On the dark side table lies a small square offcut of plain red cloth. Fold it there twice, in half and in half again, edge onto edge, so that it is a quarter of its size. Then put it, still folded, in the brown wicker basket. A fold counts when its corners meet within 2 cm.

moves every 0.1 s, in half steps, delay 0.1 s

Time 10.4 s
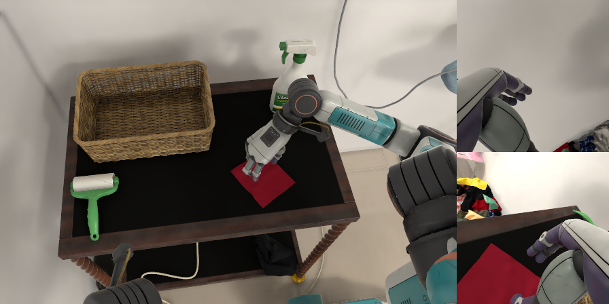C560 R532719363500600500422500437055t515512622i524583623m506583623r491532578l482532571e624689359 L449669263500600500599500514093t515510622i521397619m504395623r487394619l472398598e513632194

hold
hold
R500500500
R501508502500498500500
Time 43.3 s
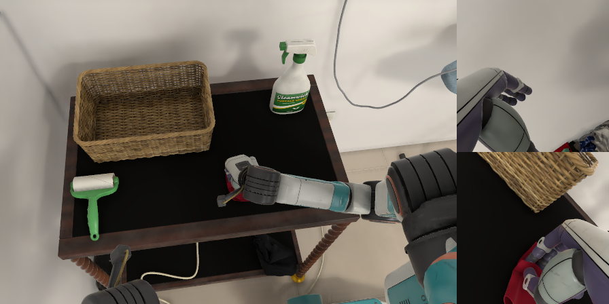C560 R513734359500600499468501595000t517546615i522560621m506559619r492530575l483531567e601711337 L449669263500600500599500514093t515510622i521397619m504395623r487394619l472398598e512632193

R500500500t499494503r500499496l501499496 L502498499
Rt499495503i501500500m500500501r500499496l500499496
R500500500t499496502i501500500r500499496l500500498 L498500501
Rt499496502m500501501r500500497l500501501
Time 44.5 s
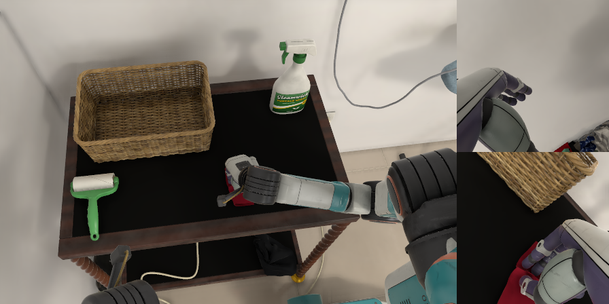C560 R513734359500600499468501595008t515537621i523560622m506560622r492531574l483532566e600711337 L449669263500600500599500514093t515510622i521397619m504395623r487394619l472398598e513632193

R500500500
Rr500499496l501500496
Rt500502500r500499496
Rr500499496l501500497
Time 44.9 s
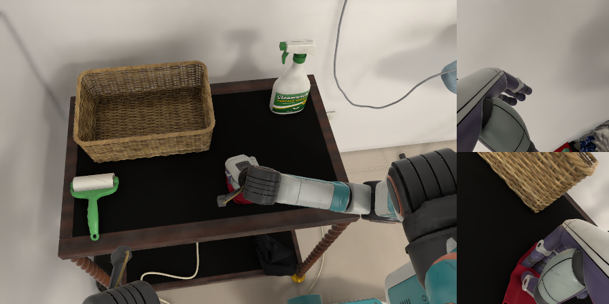C560 R513734359500600499468501595001t516542619i523558622m506557621r492529569l483531561e600711337 L449669262500600500599500514093t515510622i521397619m504395623r487394619l472398598e513632193

Ri499498500r500500496l500500497
Rt500503499r500500496
Rm500498499
Rt500504499i500497499m500497499r500500497
hold
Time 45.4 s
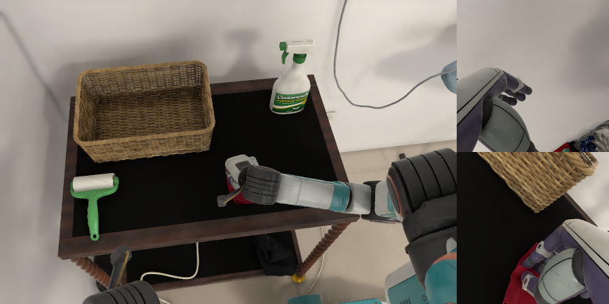C560 R513734359500600499468501595000t516542619i523557622m506557621r492529565l483531557e600711337 L449669262500600500599500514093t515510622i521397619m504395623r487394619l472398598e513632193

hold
hold
R501480502489502496500
R499462503482500493500
R499466498482500495500
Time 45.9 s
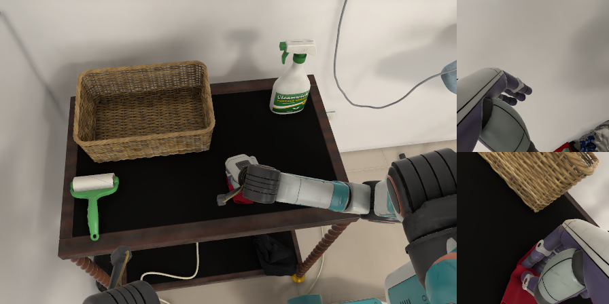C560 R513732359501600496468504595000t516542620i523557622m506557621r492529564l483531556e599712337 L449669262500600500599500514093t515510622i521397619m504395623r487394619l472398598e513632193

R502476495487500495500e478500510
R501482493488500497500e480500509
R499484494488500499500e482500510 L503498501
R494482496489500500500e497468573
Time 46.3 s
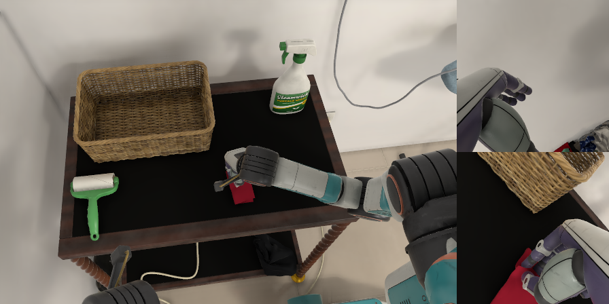C560 R513726358505599485469516594000t516542620i523557622m506557621r492529564l483531556e593712339 L449669263500600500599500514093t515510622i521397619m504395623r487394619l472398598e513632193

R495482493488500497500e507420650
R506490469481504491500e496422631
R511496441472506491500e483446580
R509498422467508490500e479468546
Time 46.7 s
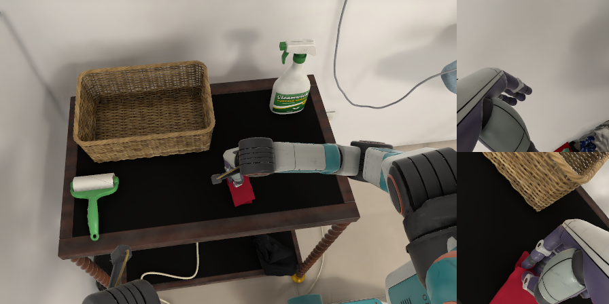C560 R513723354507596474470527592000t516542620i523557622m506557621r492529564l483531556e592700361 L449669263500600500599500514093t515510622i521397619m504395623r487394619l472398598e513632193

R508500420465508489500e478484520
R507500422464508492500e482490510
R508502420464508492500e485488515
R508502420466508491500e485488515
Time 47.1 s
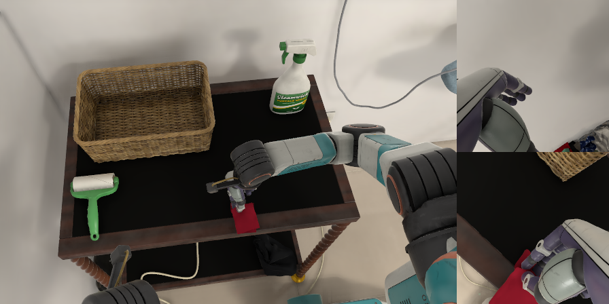C560 R515723338511588454477548585000t516542620i523557622m506556621r492529564l483531556e588695368 L449669263500600500599500514093t515510622i521397619m504395623r487394619l472398598e513632193

R507502422467508490500e487490510
R506502434471506493500e491492508 L500498500
R504502450478506494500e494490511
R502500471486504498500e497492508
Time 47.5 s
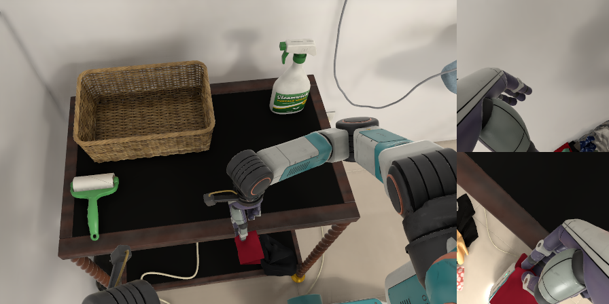C560 R517723320513573433485568572000t515542620i523557621m506556621r492529564l483531556e585693370 L449669263500600500599500514093t515510622i521397619m504395623r487394619l472398598e513632193

R501498488
hold
hold
R498516510e502486514
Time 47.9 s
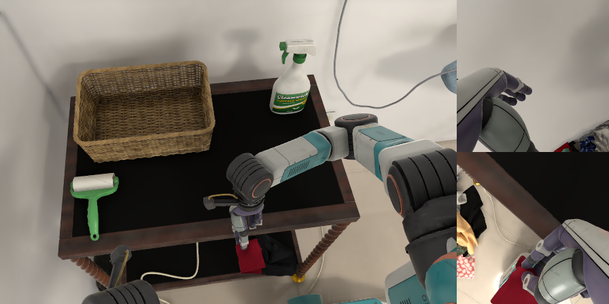C560 R517723315513567427488574566000t515542620i523557621m506556621r492529564l483531556e584692371 L449669263500600500599500514093t515510622i521397619m504395623r487394619l472398598e513632193

R495530519e505472526
R495532528e510476522
R496526535e514486511
R496514541503500501500
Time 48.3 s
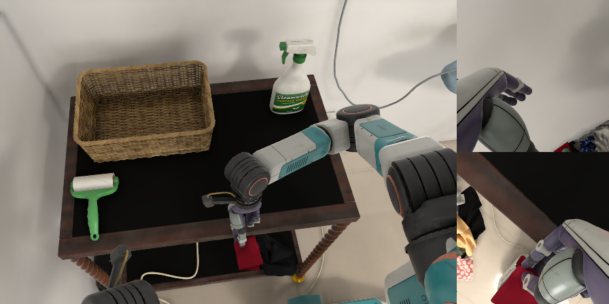C560 R516728318513567427488574566000t515542620i523557621m506556621r492529564l483531556e585688375 L449669263500600500599500514093t515510622i521397619m504395623r487394619l472398598e513632193

R494504546
R494500546504500500500
R494502546 L500500500
R494502546504502500500 L498500501
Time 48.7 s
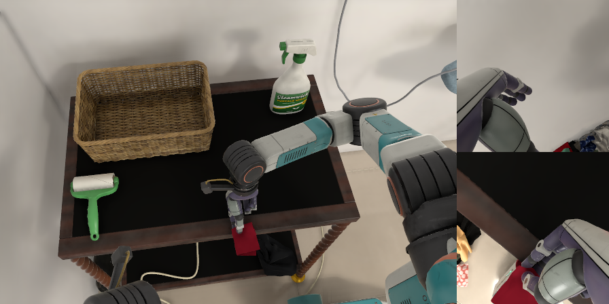C560 R515730328513568428488573567000t515542620i523557621m506556621r492529564l483531556e588685378 L449669262500600500599500514093t515510622i521397619m504395623r487394619l472398598e513632193

R494502546507500501500
R495502544510500502500
R494502542514500502500
R495504539514500502500 L502500499
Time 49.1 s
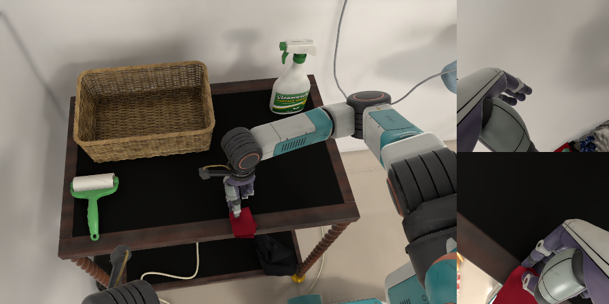C560 R513731338512572431488570571000t515542620i523557621m506556621r492529564l483531556e589682380 L449669263500600500599500514093t515510622i521397619m504395623r487394619l472398598e513632193

R495504539514500502500 L502500499
R495504537514500502500
R496502530512500503500
R499502518507500501500
